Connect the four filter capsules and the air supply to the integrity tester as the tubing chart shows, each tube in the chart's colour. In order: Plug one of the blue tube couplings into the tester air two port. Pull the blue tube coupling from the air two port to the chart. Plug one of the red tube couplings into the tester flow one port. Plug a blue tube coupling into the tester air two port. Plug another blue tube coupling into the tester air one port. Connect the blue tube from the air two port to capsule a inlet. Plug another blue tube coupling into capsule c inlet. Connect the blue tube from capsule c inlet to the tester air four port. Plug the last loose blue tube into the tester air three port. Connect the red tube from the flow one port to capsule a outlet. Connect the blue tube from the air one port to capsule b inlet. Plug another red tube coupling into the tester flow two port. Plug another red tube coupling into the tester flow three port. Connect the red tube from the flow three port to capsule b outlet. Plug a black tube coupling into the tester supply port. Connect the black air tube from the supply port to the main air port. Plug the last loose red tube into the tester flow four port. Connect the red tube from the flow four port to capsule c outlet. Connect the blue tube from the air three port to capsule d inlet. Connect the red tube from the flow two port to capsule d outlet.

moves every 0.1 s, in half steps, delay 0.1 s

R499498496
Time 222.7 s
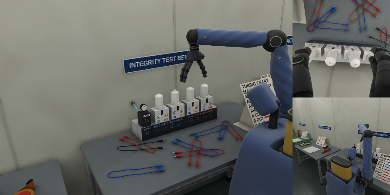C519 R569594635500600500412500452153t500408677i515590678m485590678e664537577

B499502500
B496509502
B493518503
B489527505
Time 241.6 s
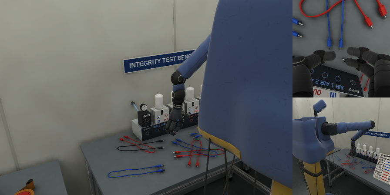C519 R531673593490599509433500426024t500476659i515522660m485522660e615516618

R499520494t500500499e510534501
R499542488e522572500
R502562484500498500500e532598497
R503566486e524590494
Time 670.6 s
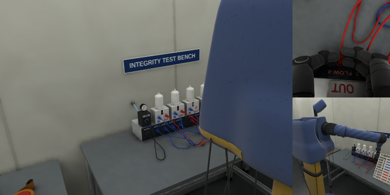C519 R610682669496600507414500449004t500485659i515510659m485513660e688545604

R496494500500500500500
R501494494498500498500
R501494492496500498500
hold
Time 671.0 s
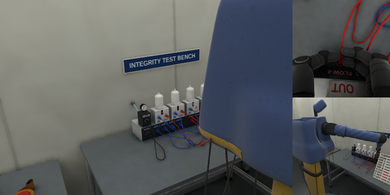C519 R610682669497600506414500449004t500485659i515510659m485513660e688545604

hold
hold
R499494494t500519487i500487492
R500494496t500512492i500494495m500490494
Rt500500497i500504499m500501498
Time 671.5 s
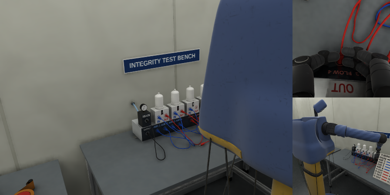C519 R610682669496600506414500449004t500485659i515510659m485513660e688545604

Rt500494500i500510501m500507500
Rt500493500i500511501m500507500
Rt500493501i500508502m500507501
Rt500497500m500503500
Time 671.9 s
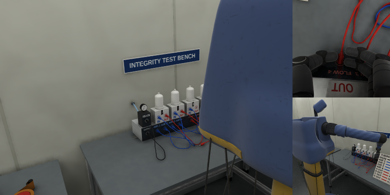C519 R610682669496600505414500449017t500480658i515519660m485519660e688545604

Ri500501500
R500494496t500498500i500502500m500502500
R501470488500498500500
R501446472500492500500
R490444435500472500500e531470491
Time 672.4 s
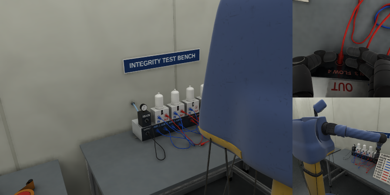C519 R610680668496600505414500448023t500476658i515522660m485522660e689544603

R474458396500450500500e531476489
R464474373502436500500e531484487
R457486365502430502500e527492487
R457492365500428502500
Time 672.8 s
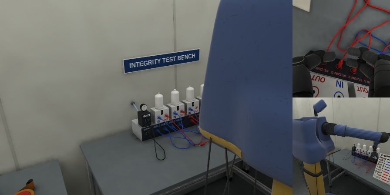C519 R606671650495600506434501425024t500476658i515522660m485523660e697538601

R455494368498428502500
R451496368498426502500
R448500370498424504500
R440506373498420504500e473512513
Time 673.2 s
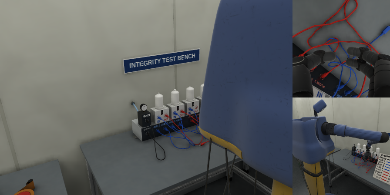C519 R597670622492600503481501402024t500476658i515522660m485523660e699538600

R434512378496420504500e458516520
R431516390496424504500e446522523
R435520406496430504500
R447516429496444504500
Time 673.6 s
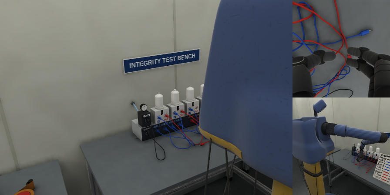C519 R584673597489599496537500407024t500476658i515522660m485523660e690542603

R463510451498462502500
R483504473498482502500
hold
hold
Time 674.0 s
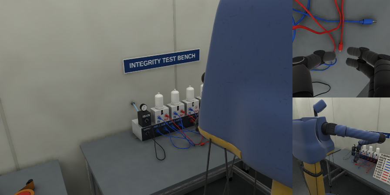C519 R576676586489599492563500423024t500476658i515522660m485523660e681546606

R500496498500500500500
R498502498
R498522496
R499546494
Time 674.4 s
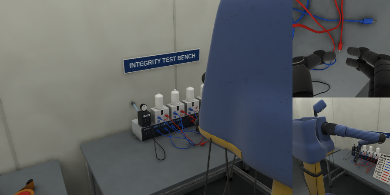C519 R576676586489599491563500423024t500476658i515522660m485523660e681546606

R501560494
R501560494e490526497
R503548490
R505532489
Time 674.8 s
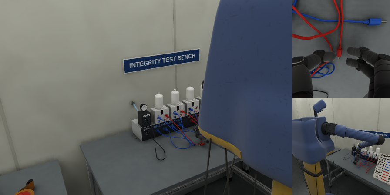C519 R576688586490599491563499423024t500476658i515522660m485523660e679552606

R509520489
R509512489
R503504494
R502502496
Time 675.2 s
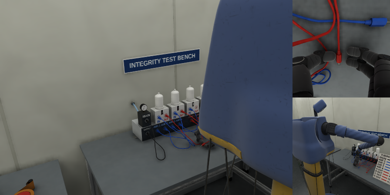C519 R577693584489599491563500423024t500476658i515521659m485523660e679554605

Ri500503502
hold
R500500498500498500500i500504503
R500498500500486500500t500501501
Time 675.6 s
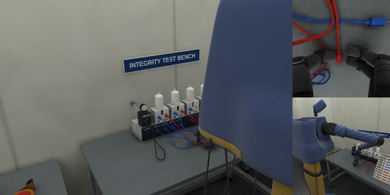C519 R577693584489599491563500423024t500475658i515520658m485523660e679554605

R500498502500474500500
R500500502500478500500i500504503
R500502500
Ri500503503
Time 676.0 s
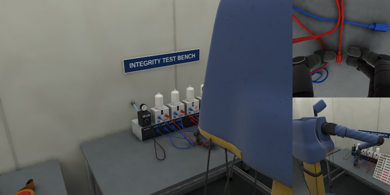C519 R577693584491599490573500431024t500476659i515523659m485523660e677554606

hold
Rt500500499
hold
R500502498500500502500t500504500i500498502m500495500
Rt500505500i500496501
Rm500495500
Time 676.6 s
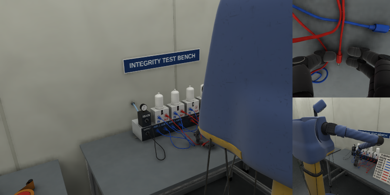C519 R577693584491599490573500431023t500477658i515523659m485522660e677554606

Rt500503500i500496501m500495500
Rt500503500i500496501m500495500
Rt500503500m500495500
Rt500499500i500497502m500500499
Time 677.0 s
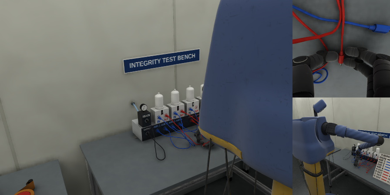C519 R577693585491599490573500431012t500482659i515517659m485516660e678554605

Ri500497501
Ri500497501m500501499
Ri500497501
Ri500497501
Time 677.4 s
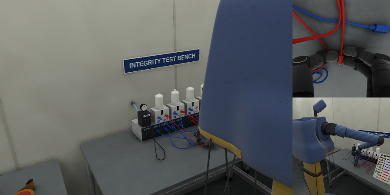C519 R577693584490599490573500431011t500481659i515513659m485516660e678554605

Ri500497501
Rt500501500i500502501
Rt500508496i500497498m500494497
Rt500515492i500491496m500489495
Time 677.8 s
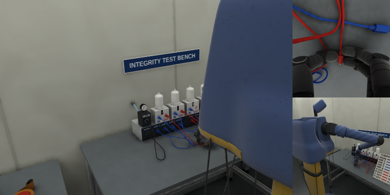C519 R577693584490599490573500431010t500481659i515511659m485516660e678554605

Rt500519488i500487493m500485492
Ri500486493
Rm500485492
Rt500517490
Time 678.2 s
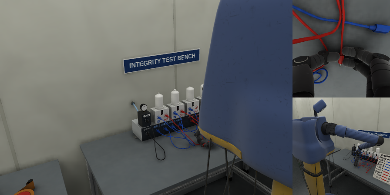C519 R577694584490599490573500431005t500485657i515511658m485514659e678554605

hold
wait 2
R500472500500502500500
R502440504500510500500
R510408521500532500500e540452496
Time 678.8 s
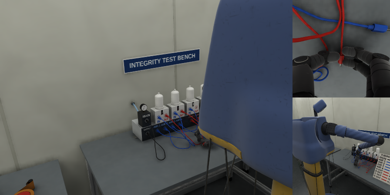C519 R577690585490599490572500431005t500485657i515511658m485514659e678553605

R516390539500554498500e552442493
R519384552500572496500e555440491
R522390558500580496500
R520404566502582496500
